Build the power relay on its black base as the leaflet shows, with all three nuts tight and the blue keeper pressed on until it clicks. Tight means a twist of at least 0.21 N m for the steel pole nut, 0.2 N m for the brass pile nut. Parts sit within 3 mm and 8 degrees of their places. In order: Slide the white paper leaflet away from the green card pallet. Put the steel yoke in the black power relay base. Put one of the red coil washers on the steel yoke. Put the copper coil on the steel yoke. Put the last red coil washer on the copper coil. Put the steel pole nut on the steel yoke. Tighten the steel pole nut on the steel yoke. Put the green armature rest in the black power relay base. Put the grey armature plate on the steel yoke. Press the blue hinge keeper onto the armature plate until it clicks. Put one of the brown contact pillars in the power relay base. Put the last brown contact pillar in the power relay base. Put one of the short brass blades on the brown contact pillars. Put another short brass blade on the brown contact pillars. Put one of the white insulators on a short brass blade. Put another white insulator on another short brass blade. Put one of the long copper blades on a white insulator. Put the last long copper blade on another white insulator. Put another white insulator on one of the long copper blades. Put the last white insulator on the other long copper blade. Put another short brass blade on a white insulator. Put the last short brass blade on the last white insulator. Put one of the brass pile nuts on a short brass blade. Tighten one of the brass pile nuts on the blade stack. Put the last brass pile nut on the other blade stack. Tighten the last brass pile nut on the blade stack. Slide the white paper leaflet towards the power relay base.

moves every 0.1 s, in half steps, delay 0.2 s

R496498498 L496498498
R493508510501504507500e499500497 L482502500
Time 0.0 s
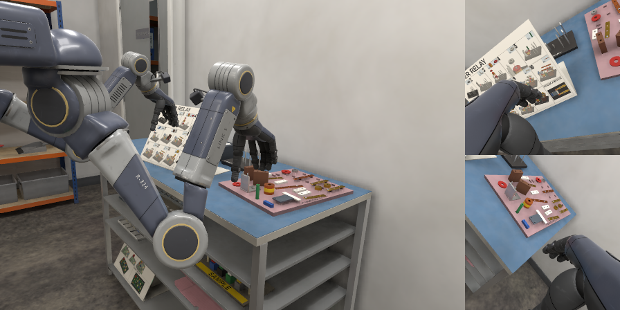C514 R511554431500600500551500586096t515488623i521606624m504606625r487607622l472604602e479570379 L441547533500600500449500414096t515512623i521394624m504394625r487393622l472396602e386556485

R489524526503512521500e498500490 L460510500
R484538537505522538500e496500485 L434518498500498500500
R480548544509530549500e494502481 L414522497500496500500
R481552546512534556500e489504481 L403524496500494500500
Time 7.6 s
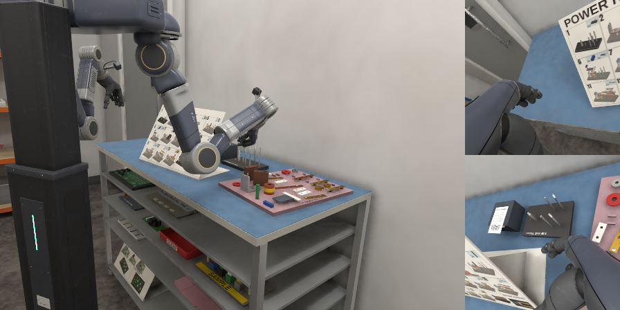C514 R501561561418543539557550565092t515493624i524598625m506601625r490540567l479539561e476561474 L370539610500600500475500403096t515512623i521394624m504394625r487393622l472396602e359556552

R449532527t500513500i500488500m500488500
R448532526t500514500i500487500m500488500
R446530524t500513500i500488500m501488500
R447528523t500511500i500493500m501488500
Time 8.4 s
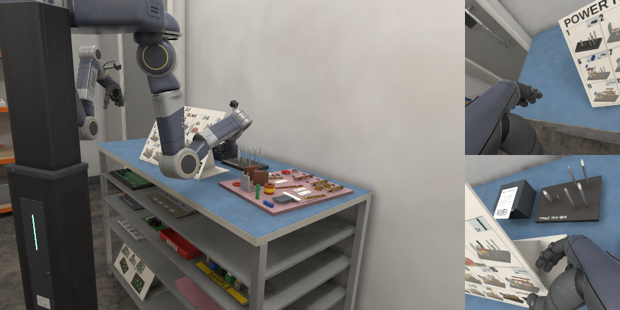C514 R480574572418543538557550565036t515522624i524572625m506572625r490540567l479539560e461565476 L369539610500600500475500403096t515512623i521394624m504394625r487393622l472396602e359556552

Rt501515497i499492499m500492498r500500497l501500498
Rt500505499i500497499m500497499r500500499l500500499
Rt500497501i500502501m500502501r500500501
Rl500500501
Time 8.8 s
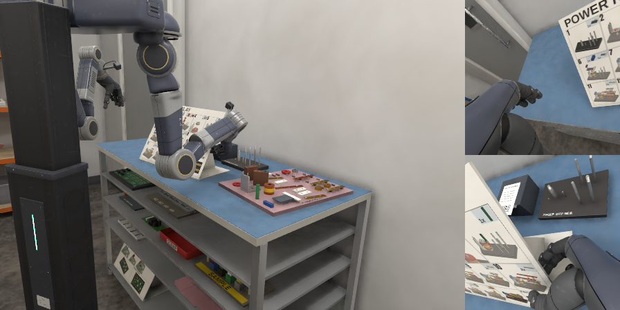C514 R478575573418543539557550565020t516531623i523566624m506566624r490540565l479539559e461565476 L369539610500600500475500403096t515512623i521394624m504394625r487393622l472396602e359556552

hold
R500498500
hold
hold
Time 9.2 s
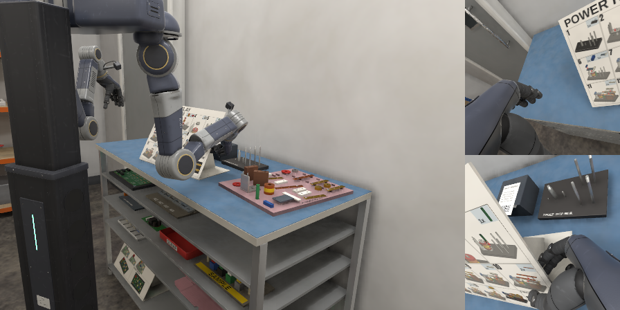C514 R478575573418543539557550565031t515524624i524570626m506570625r490540566l479539560e461565476 L369539610500600500475500403096t515512623i521394624m504394625r487393622l472396602e359556552

R500500497t500502500i500498500m500499500
Rt500506500i500494500m500495500
hold
Rt500505500i500494500m500495500
Rt500505500i500494500m500494500
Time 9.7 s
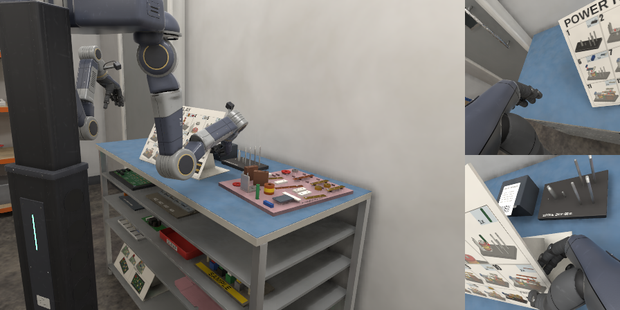C514 R478575574418543539557550565026t515527625i524567626m506568626r490540566l479539560e461565476 L369539610500600500475500403096t515512623i521394624m504394625r487393622l472396602e359556552

Ri500494500m500495500
Rt500505500i500494500m500494500
Rt500505500i500494500m500494500
Rt500505500i500494500m500494500
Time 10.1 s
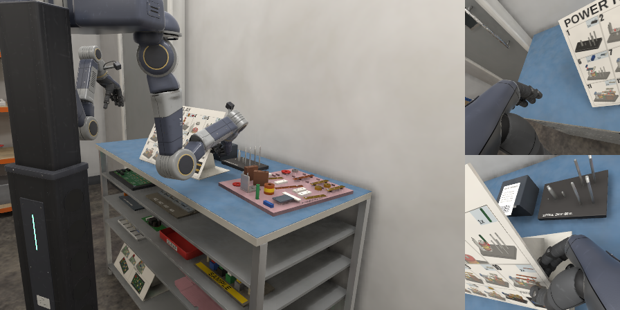C514 R478575574418543539557550565013t515532625i524560626m506561626r490540566l479539560e461565476 L369539610500600500475500403096t515512623i521394624m504394625r487393622l472396602e359556552

Rt500505500i500493500m500494500
Rt500505500m500494500
Rt500502499i500497499m500499499
Rt500509496i498495497m499497497r500500498l500500499
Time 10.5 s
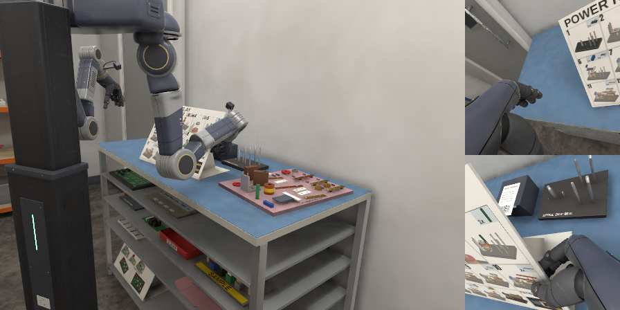C514 R478575574418543539557550565001t515537625i524553626m506553626r490540566l479539560e461565476 L369539609500600500475500403096t515512623i521394624m504394625r487393622l472396602e359556552

Rt501516493i498492496m499494495r500500497l501500497
R498498499t502521492i498492496m499492496
Ri498493496m500494497r500500497l501501497
Rt503521492i498492496m500494498r500500497l501501497
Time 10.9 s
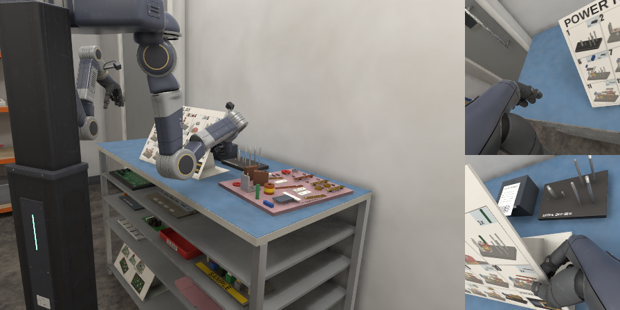C514 R478575574418543539557550565000t515538624i524550626m506551623r490540564l479539557e461565476 L369539610500600500475500403096t515512623i521394624m504394625r487393622l472396602e359556552

Ri498492496
R495498504i498492496r500500497l500500498
R486498512m499494497r500501497l500500498
R477498520
